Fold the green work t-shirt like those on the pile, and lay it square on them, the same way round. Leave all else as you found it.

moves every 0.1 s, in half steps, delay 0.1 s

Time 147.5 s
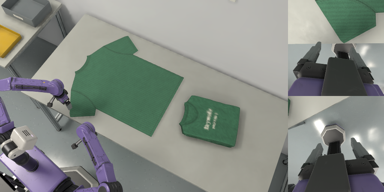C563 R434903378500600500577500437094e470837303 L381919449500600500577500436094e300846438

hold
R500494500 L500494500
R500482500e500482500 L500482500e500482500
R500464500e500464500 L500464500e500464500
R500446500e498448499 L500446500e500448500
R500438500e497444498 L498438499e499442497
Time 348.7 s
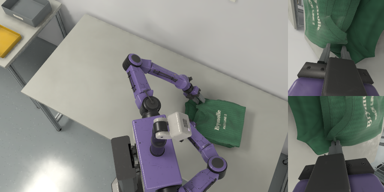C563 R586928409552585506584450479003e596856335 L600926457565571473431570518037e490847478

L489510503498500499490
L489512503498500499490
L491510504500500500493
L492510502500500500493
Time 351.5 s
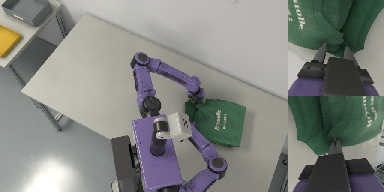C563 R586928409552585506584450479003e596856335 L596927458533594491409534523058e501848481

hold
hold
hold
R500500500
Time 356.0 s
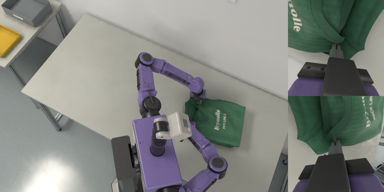C563 R586927409552585506584450479002e596855335 L597928457526596492407527524002e507849482

R499478497 L503472502493502484500
R499472497 L504468505492502483500
R499470497501500503500 L502468508493502481500
R498470496 L501466510491502480500
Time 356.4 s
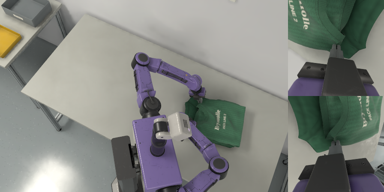C563 R585923408551586507584451479002e597854334 L598924458534593488410536523002e501848481

R495468497501500503500 L497464512491502480500
R489468498501500503500e503486499 L493464515488502481500
R487466499501500503500e503486499 L487464518490502482500e450486485
R482470498e500492500 L486466519490502482500
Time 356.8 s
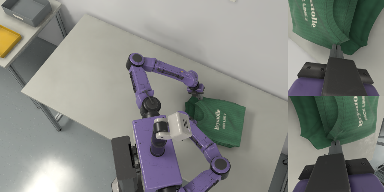C563 R584917408550586507585453478002e598851333 L597918460544588483415547522002e494847480

R481470500501500503500e499486502 L486468519491502485500
R482478498501500503500 L487476518493502489500
R486482500 L489480514495502490500
R493488500 L492486509
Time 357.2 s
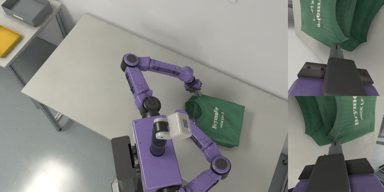C563 R581913408548587507586454478002e598849333 L595913463551583479419555521002e487845477

hold
hold
hold
hold
hold
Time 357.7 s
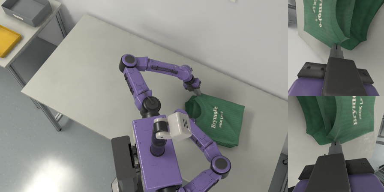C563 R581912408548587507586454478002e598848333 L594912464553582478421557521002e484845476

R497504501501500503500 L497504501
R494508501 L494508501499500497500
R492512502 L493514503
R488516504501500503500 L491516504498500496500
R483520504502500504500 L488520504498500496500
